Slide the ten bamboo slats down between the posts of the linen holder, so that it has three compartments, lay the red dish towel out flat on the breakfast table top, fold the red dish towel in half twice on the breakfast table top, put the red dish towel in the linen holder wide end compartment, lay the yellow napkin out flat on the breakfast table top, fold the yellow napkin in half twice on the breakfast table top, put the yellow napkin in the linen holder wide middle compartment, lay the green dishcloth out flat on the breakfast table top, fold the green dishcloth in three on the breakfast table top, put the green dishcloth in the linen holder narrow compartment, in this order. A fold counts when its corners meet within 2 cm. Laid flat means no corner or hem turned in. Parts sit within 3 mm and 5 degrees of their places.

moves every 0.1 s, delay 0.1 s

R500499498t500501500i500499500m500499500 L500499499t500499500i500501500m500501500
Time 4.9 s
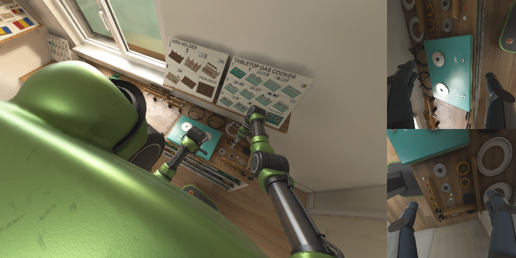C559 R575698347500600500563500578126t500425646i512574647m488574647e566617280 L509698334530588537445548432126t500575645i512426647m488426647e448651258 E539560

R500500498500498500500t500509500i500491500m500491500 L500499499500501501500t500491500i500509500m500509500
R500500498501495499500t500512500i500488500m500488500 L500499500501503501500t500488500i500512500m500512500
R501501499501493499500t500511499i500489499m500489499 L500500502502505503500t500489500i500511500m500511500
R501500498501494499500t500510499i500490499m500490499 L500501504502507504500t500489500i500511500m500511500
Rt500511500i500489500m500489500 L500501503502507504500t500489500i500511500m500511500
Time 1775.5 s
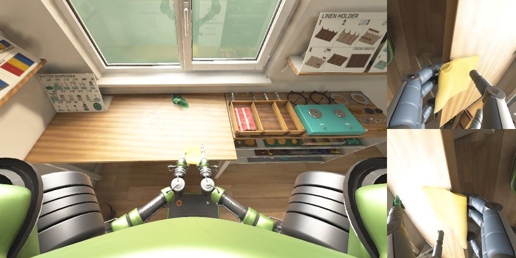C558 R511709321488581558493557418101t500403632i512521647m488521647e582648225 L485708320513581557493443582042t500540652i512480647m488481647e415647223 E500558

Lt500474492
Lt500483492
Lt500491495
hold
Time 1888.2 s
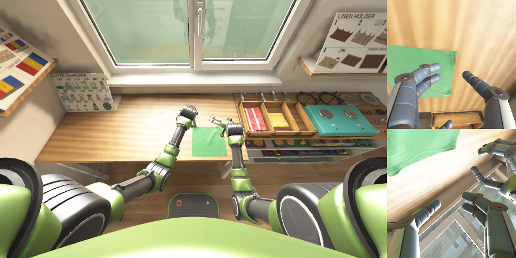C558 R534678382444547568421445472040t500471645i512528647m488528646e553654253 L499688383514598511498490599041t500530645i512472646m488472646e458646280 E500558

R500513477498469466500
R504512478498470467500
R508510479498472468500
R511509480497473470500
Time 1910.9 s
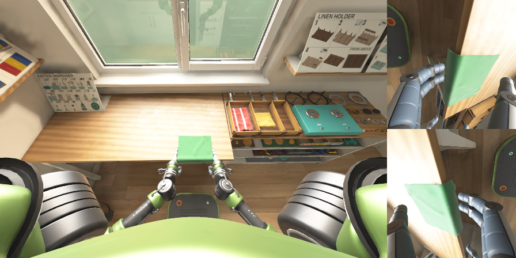C558 R528702311487588545491544411095t500409637i512521647m488521647e587639207 L474702311513588546492455589101t500597632i512479647m488479646e408641211 E500558

hold
R500505499502500500500 L500506500501500500500
R499511499503501500500 L500512500503500500500
R499521500506501500500 L500521500505499500500
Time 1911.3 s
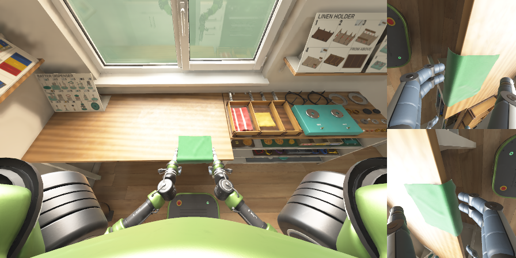C558 R528702311487588546491545411101t500403633i512521647m488521647e587639207 L474703311513588546492455589101t500597632i512479647m488479646e408641212 E500558

R499528501508501500500 L500526501508499500500
R498532501509501500500 L499530501509498500500
R497534501510501500500 L500531501510499500500
R497533502509501500500 L500531502509499500500
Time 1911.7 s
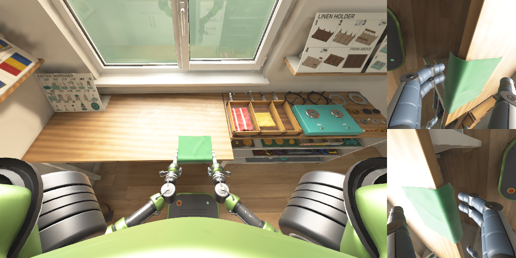C558 R527711312488584553490552415101t500403633i512521647m488521647e589640211 L474711311512584553490448585101t500597632i512479647m488479646e407642215 E500558

R498531503508501500500 L500531502508499500500
R499530504507501500500 L500530504507499500500
R500528505507501500500 L500528505507499500500
R501523505506501500500 L500522505506499500500
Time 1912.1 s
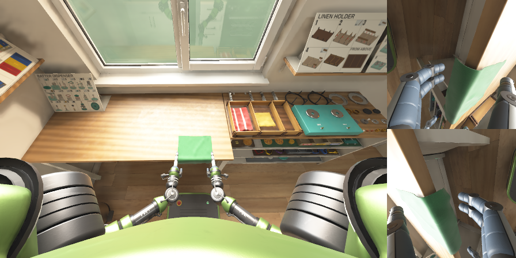C558 R527721313489579561489560420101t500403633i512521647m488521647e588643217 L474720312511579561490440580101t500597632i512479647m488479646e408644220 E500558

R501516505 L500517504
R501509503
L500505501501500500500
hold
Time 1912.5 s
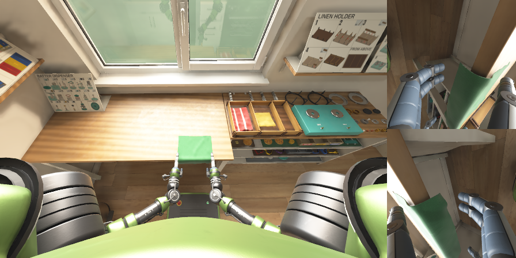C558 R527726314489576564488563423101t500403633i512521647m488521647e585645220 L474725314511576564489437577101t500597632i512479647m488479646e411646223 E500558

hold
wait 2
R500500503 L500501503
R500501507 L499502507
R500501512 L499502513
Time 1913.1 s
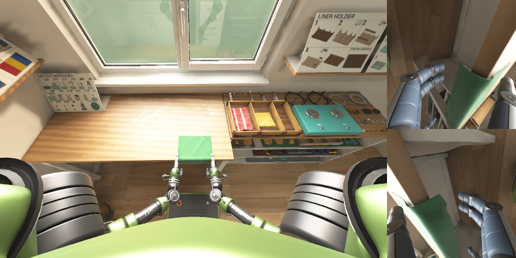C558 R527726315489576564488563423101t500403633i512521647m488521647e585645220 L474726314511576564489437577101t500597632i512479647m488479646e412646223 E500558

R500501516 L500502517
R500500520 L500502520
R500499523 L499503522
R500499525 L499502524
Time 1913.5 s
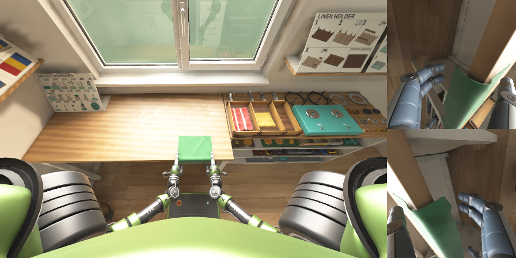C558 R527726319489576564488563423101t500403633i512521647m488521647e580646219 L474727319511576564489437577101t500597632i512479647m488479646e417647221 E500558

R501499525 L500501525
R501500523 L501500523
R501500520 L501500520
R501499513 L501497514
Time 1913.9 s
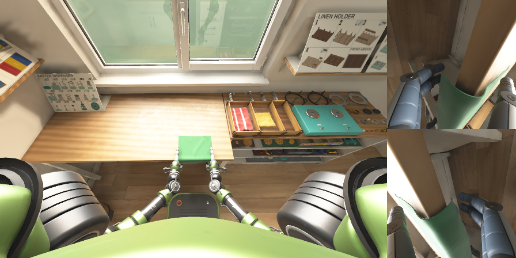C558 R527726327489576564488563423101t500403633i512521647m488521647e573648219 L474727326511576564489437577101t500597632i512479647m488479646e423649221 E500558

R501497507 L500495508
R501493502 L500491503
R501490499 L500488500
R500490496 L500489496
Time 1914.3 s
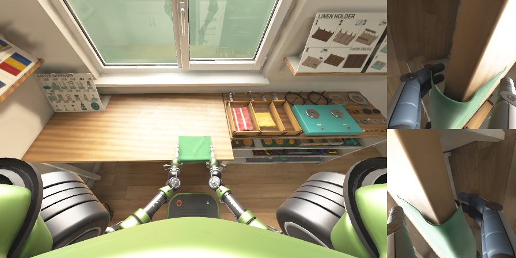C558 R527726330489576564488563423101t500403633i512521647m488521647e571649219 L474726330511576564489437577101t500597632i512479647m488479646e426650222 E500558

R500491493 L500491492
R500493489 L501494488
R501494486 L500496485
R501495485 L500495485
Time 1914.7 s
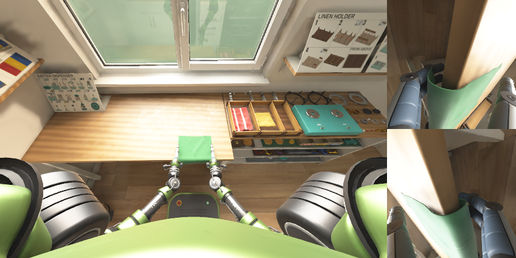C558 R527723329489576564488563423101t500403633i512521647m488521647e573648217 L474723328511576564489437577101t500597632i512479647m488479646e423649220 E500558

R500494487 L500494487499500500500
R499494489499500500500 L500493488
R499493491 L500492490498500500500
R499492492498500500500 L500492491
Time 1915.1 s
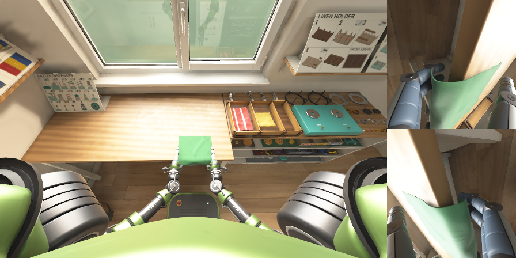C558 R528721324489576564488563423101t500403633i512521647m488521647e577647216 L474721324511576564489437577101t500597632i512479647m488479646e419647219 E500558

R499491493 L500491493498500500500
R500490494498499500500 L500490493
R500490495498499500500 L500488494498501500500
R500489496498499500500 L500488494498501500500
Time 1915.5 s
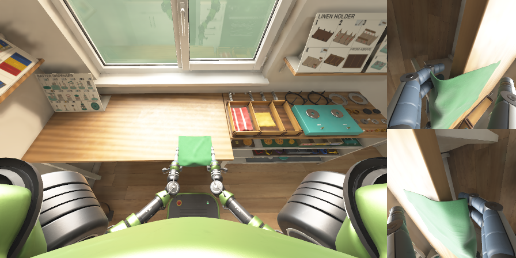C558 R527718322489577562488561422101t500403633i512521647m488521647e579645215 L474719321511577562489439578101t500597632i512479647m488479646e417646218 E500558

R499489496497500500500 L500488495497501500500
R499489496497500500500 L500489496497500500500
R500490497497500500500 L500489498497500499500
R500489498 L500489499
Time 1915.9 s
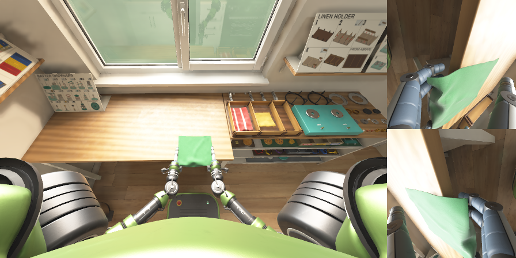C558 R527715321489579560489559420101t500403633i512521647m488521647e581644213 L474715320512579560490441580101t500597632i512479647m488479646e415645216 E500558

R500488500 L500488500498500500500
R500487500499500500500 L500488499
R500488500 L500488499
R500490500499500500500 L500489499499501500500
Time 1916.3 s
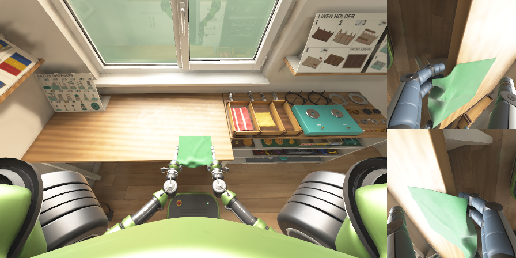C558 R527712320489580559489558419101t500403633i512521647m488521647e582644212 L474712319512580558490443581101t500597632i512479647m488479646e414644215 E500558

R500493500 L500491500
hold
R500498499
hold
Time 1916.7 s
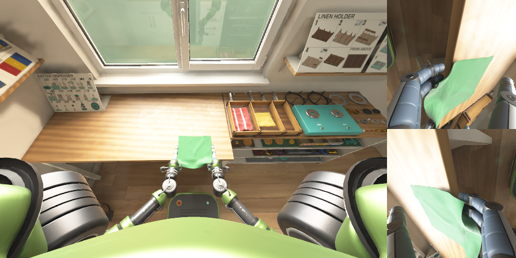C558 R527709321489581558489557419101t500403633i512521647m488521647e582643211 L474709319512581557490443582101t500597632i512479647m488479646e413644214 E500558

hold
hold
hold
hold
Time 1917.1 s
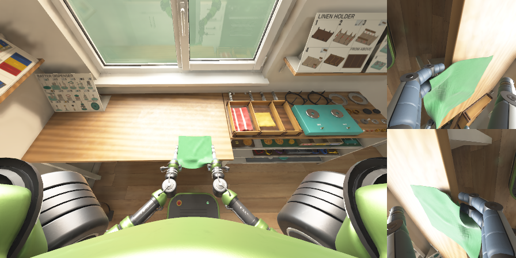C558 R527709320489581558489557419101t500403633i512521647m488521647e582643211 L474708319512581557490443582101t500597632i512479647m488479646e413644214 E500558

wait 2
Lt500494504i500502500m500501500
Lt500482511
Lt500485509
Lt500478510
Lt500468511
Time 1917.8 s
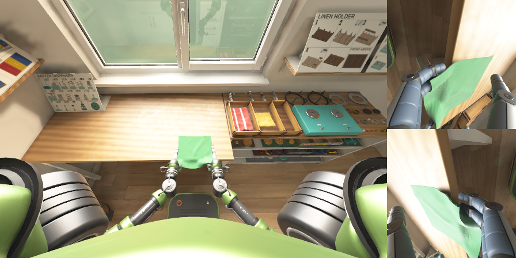C558 R527709320489581558489557419101t500403633i512521647m488521647e582643211 L474708319512581557490443582085t500582642i512480647m488480646e413644214 E500558

Lt500467509
Lt500467505
Lt500467500
Lt500467497
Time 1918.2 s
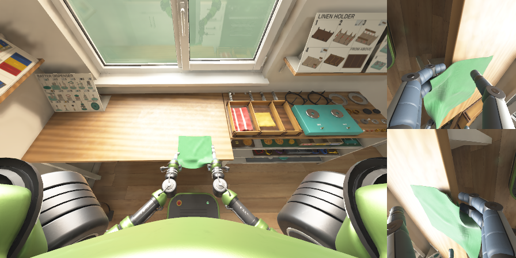C558 R527709320489581558489557419101t500403633i512521647m488521647e582643211 L474708319512581557490443582045t500542652i512481647m488480646e413644214 E500558

Lt500469493
Lt500477492
Lt500485493
hold
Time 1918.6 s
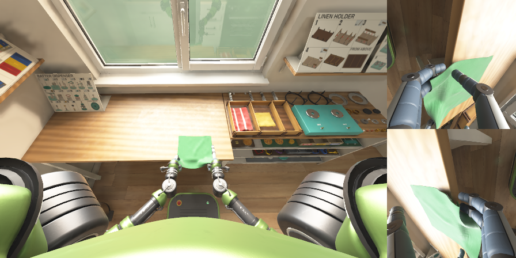C558 R527709320489581558489557419101t500403633i512521647m488521647e582643211 L474708319512581557490443582009t500506645i512481647m488480646e413644214 E500558

Lt500497498
L500500498t500500503i500505500m500504501
L501501495t500501503m500504500
L501501493t500500502i500505500m500505500
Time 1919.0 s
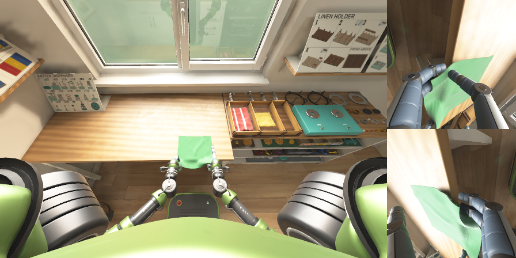C558 R527709320489581558489557419101t500403633i512521647m488521647e582643211 L474708319512581557490443582003t500502644i512483647m488481647e413644214 E500558

Lt500499501i500505500m500506500
Li500505500
Lt500499500i500506500m500505500
Li500506500m500506500
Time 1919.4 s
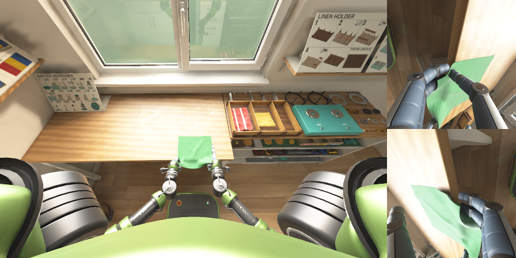C558 R527709320489581558489557419101t500403633i512521647m488521647e582643211 L474709317512581557490443582000t500502646i512488647m488487647e412643214 E500558

Li500506499
Li500507499m500506499
Li500508499m500507499
hold
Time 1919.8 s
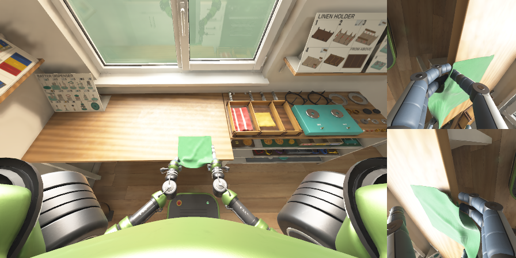C558 R527709320489581558489557419101t500403633i512521647m488521647e582643211 L474709317512581557490443582000t500504647i512491648m488492647e412643214 E500558

Li500509498m500507499
Lt500495498i500505498m500503499
Lt500483491i500514493m500512494
Lt500473483i500522488m500520489
Lt500468477i500527484m500525485
